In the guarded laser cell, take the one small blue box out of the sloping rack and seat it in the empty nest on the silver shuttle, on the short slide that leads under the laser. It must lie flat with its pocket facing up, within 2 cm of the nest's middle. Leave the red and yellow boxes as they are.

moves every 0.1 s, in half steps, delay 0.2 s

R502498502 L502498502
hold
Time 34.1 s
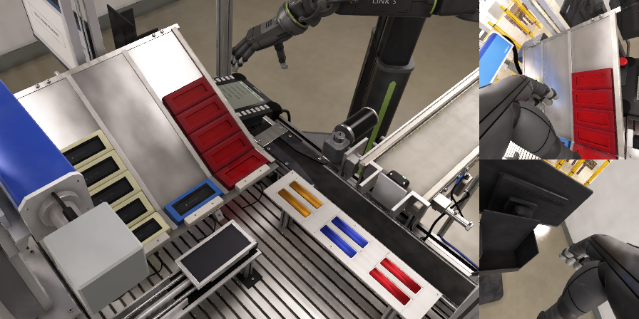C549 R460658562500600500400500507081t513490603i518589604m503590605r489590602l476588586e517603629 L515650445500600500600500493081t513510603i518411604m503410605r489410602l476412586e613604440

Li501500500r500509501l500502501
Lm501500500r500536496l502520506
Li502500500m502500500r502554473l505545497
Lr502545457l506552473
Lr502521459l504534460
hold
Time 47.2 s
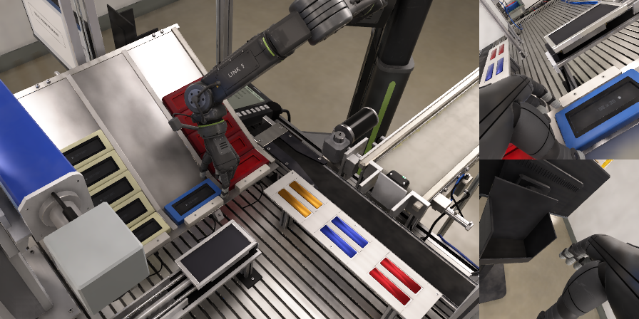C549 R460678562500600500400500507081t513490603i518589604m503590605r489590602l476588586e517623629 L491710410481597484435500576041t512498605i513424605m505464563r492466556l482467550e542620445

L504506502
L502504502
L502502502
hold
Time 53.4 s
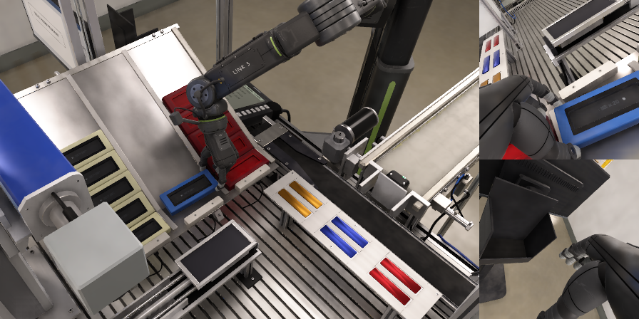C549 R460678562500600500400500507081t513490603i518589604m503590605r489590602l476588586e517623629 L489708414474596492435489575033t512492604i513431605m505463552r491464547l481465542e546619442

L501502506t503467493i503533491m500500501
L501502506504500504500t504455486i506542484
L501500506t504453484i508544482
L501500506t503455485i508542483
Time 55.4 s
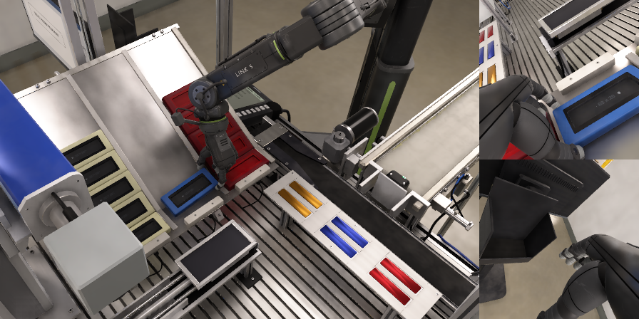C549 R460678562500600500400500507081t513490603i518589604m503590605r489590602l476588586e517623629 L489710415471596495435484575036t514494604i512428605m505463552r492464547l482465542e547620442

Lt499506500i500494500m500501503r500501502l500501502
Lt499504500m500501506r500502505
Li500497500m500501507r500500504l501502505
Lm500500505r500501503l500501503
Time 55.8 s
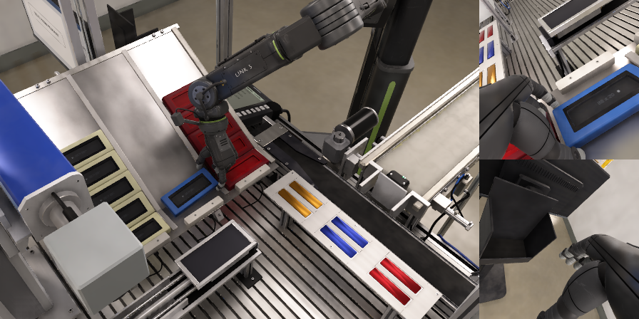C549 R460678562500600500400500507081t513490603i518589604m503590605r489590602l476588586e517623629 L489710415472596495435485575043t514498604i512423605m505464556r492466550l481466544e547620442

Lm500500504r500500502
Lt498500500l500500501
Lm500500502r500500502l501500501
Ll501500501
Lr500500502l500500501
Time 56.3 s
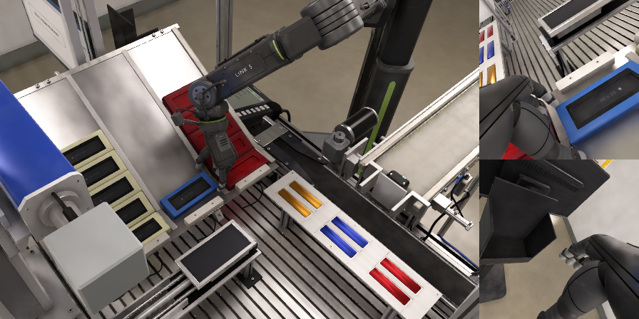C549 R460678562500600500400500507081t513490603i518589604m503590605r489590602l476588586e517623629 L489710415471596495435485575043t513498604i512423605m505464562r492466553l482467547e547620442

Lr500500502l500500501
Lt498499500l500500501
L502498500l500500501
Ll500500501
L498496496498500502500t498500500l500500501
L495496494t498500500
L493496493496500502500t499500500
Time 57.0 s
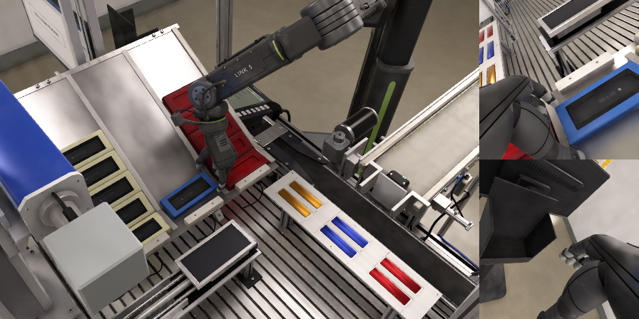C549 R460678562500600500400500507081t513490603i518589604m503590605r489590602l476588586e517623629 L488710415471596495435485575042t512498604i512423605m505464562r492466555l482467549e547620442

L493496493496498502500t501500500
L493496493496498504500
L491496493
L491496491
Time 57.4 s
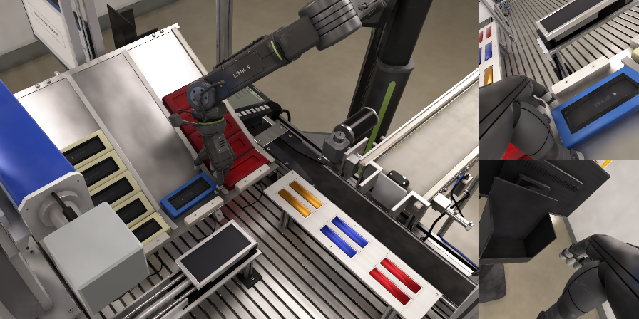C549 R460678562500600500400500507081t513490603i518589604m503590605r489590602l476588586e517623629 L487709413470595493435485575042t512498604i512423605m505464562r492466555l482467550e546621442

L491498491496500502500
L491498493
L493498493496498504500
L493496493
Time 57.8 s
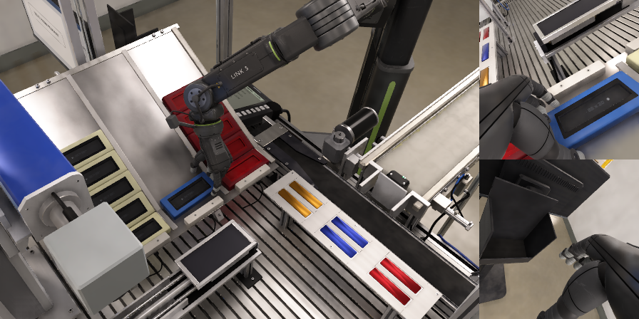C549 R460678562500600500400500507081t513490603i518589604m503590605r489590602l476588586e517623629 L485709412469595492435485575042t512498604i512423605m505464562r492466555l482467550e545622442

L493496493496498504500
L493498493t500499500i500502500
L491498491496500502500t501495500i501506500
L491498491496500502500t501500500i500502500
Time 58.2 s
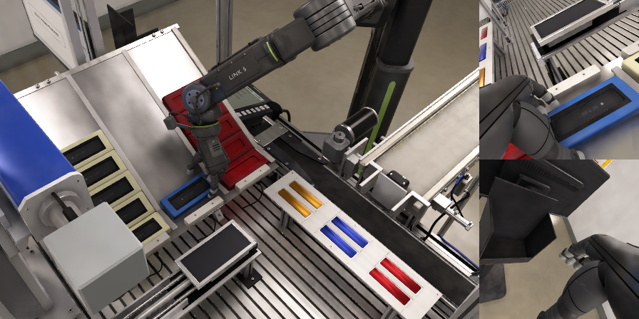C549 R460678562500600500400500507081t513490603i518589604m503590605r489590602l476588586e517623629 L483709410467594490435485574041t512497604i512424605m505464562r492466555l482467550e544622443

L491498491496498502500t500499500
L493498491496498502500
L493498491i500499500
L493498493496500504500
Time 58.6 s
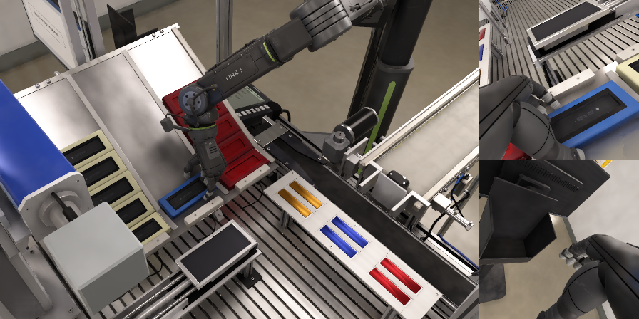C549 R460678562500600500400500507081t513490603i518589604m503590605r489590602l476588586e517623629 L481709408466593488434486574039t513496605i512426605m505464562r492466555l482467550e542623443

L493500493
L493498493496498504500
L493498493
L493498493496498502500
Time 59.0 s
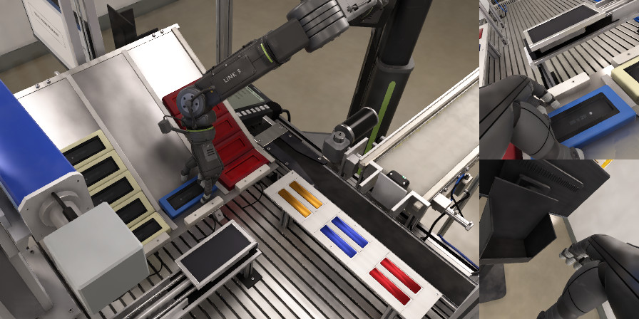C549 R460678562500600500400500507081t513490603i518589604m503590605r489590602l476588586e517623629 L480710406464592486434486574039t512496605i512425605m505464562r492466555l482467550e541624444

L495500494
hold
hold
hold
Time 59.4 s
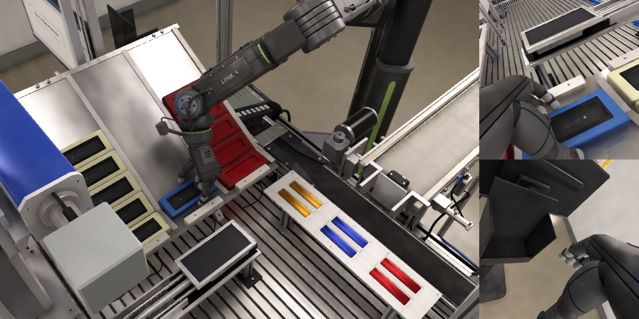C549 R460678562500600500400500507081t513490603i518589604m503590605r489590602l476588586e517623629 L478710405464592485434486574039t512496605i512425605m505464562r492466555l482467550e540624444

L500498500500502500500
hold
L498500498500504500500
L498502498
L498502498
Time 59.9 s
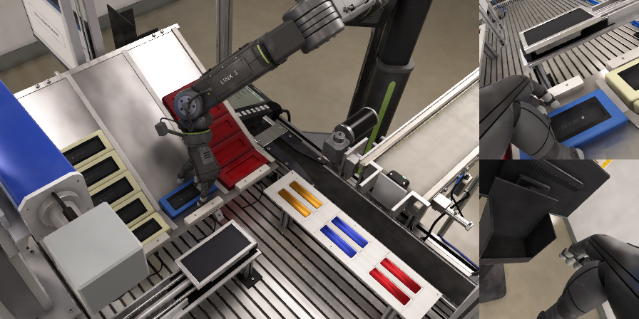C549 R460678562500600500400500507081t513490603i518589604m503590605r489590602l476588586e517623629 L478710405464592486435486575038t512495605i512425605m505464562r492466555l482467550e539625444

L500502500t500501500
hold
hold
Lt500501500i500501500
Lt500494500i501508500
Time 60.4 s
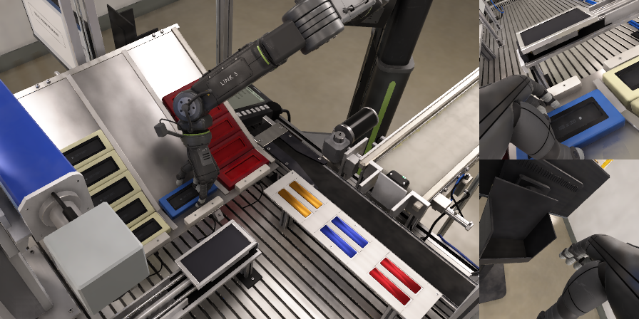C549 R460678562500600500400500507081t513490603i518589604m503590605r489590602l476588586e517623629 L478710404463592486435486575038t513495605i512425605m505464562r492466555l482467550e539625444

L500502502t500484499i501517499m500500498r500500498l501500498
Lt502470495i503530495m500500497
Lt503457486i505542486r500500498
Lt503460488i505540487m500500497r500500498l500500498
Lt503458486i505542485m500500497r500500498
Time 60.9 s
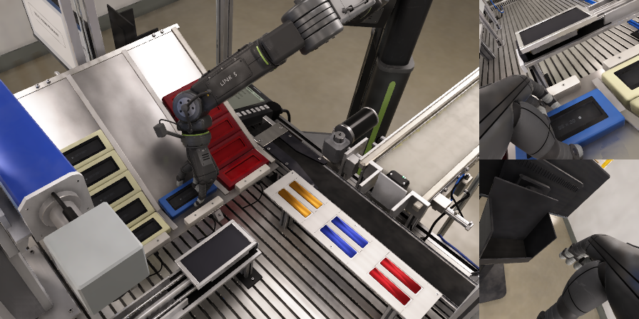C549 R460678562500600500400500507081t513490603i518589604m503590605r489590602l476588586e517623629 L477711404463592486435486575032t513491604i513430605m505464559r492466553l482467548e539626445

L504500502t504456484i507545483r500500498l500500498
L504500502500500500500t504457484i507544484m500500497r500500498l501499498
Lt503462488i506540488r500500498
Lt502469491i504535491m500500498r500500498l500499498
